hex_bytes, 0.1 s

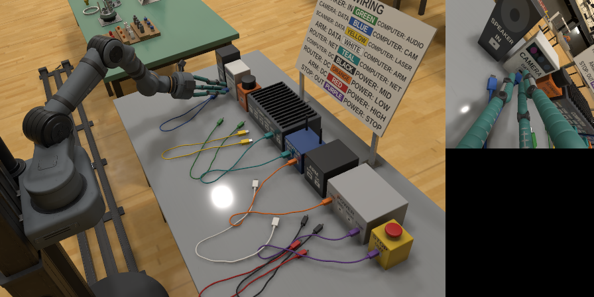R -118 909 1348, 83 43 37, 38 -90 18, 21. Base. Camera 963, -8 67 74, 99 12 0

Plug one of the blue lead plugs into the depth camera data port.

7FF816835800800800ECE800800800
